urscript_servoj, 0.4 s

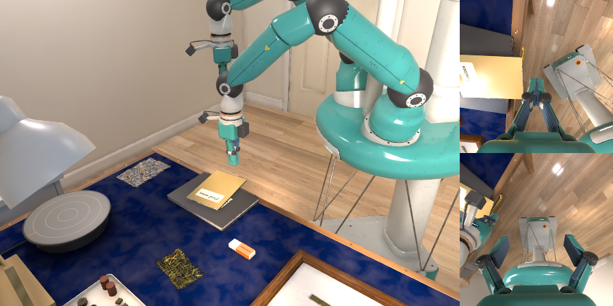R joints -28 48 65 -18 77 34, 543 7 218, 0 0 -100, 0 -100 0, 96. L joints -4 44 95 -29 46 -9, 532 170 50, 0 0 -100, -57 -82 0, 0. Torso joints 481. Camera 565 1053 594, -2 -86 -51, -100 6 -5
servoj([-0.4960, 0.8367, 1.1365, -0.3138, 1.3517, 0.5926]) # right
rq_move(0) # right
servoj([-0.0785, 0.7723, 1.6589, -0.4975, 0.7993, -0.1625]) # left
rq_move(255) # left
set_torso([0.481])

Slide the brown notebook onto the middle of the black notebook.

servoj([-0.4961, 0.8372, 1.1357, -0.3138, 1.3521, 0.5926]) # right
servoj([-0.0677, 0.7897, 1.6496, -0.5029, 0.7896, -0.1661]) # left
